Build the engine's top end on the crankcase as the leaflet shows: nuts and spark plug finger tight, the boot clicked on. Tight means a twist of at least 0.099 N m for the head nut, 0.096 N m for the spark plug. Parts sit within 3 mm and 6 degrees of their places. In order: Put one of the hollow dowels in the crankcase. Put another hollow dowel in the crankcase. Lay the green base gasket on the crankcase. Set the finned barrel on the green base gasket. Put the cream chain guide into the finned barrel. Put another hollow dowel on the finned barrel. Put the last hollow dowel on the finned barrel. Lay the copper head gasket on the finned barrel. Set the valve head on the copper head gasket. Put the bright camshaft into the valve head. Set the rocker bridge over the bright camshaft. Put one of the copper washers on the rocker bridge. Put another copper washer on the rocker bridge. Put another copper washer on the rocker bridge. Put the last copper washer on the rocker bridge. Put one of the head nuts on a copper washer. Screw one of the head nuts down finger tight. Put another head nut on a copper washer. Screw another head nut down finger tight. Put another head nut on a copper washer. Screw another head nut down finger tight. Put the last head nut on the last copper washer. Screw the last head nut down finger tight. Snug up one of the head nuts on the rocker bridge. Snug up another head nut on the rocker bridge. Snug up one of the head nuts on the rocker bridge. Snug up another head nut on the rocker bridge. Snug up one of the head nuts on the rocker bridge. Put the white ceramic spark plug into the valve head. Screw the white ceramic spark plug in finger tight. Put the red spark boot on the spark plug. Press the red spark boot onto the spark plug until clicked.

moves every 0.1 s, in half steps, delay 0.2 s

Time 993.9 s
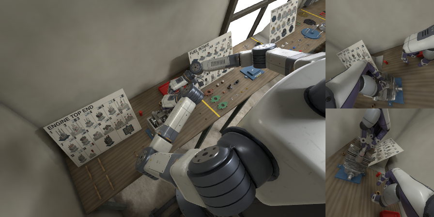C558 R510703397481597485408477469016t523525625i521567626m507544574r490540566l479539560e613627399 L503685364500600500591500458000t516465624i517445626m506457569r490460561l479460555e483657285

L500500500500502500500m500500497l500499498
L500500500500520500500
L500500500500542500500i501511496m500499498r500499498l500499499
L500502500500572500500
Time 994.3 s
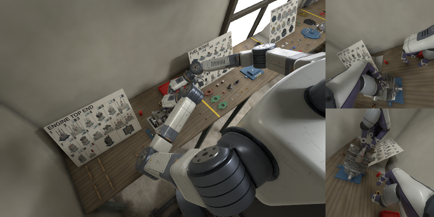C558 R510703397481597485408477469016t523525625i521567626m507544574r490540566l479539560e613627399 L503684364500600500591500458000t516464624i517444626m506457566r490459559l479460553e483657285

L500502500500594500500e415456449
L500502500500608500500m500499499r500499499l500499499e404442446
L500502500500610500500e406432451
L500502500500612497500e413428461
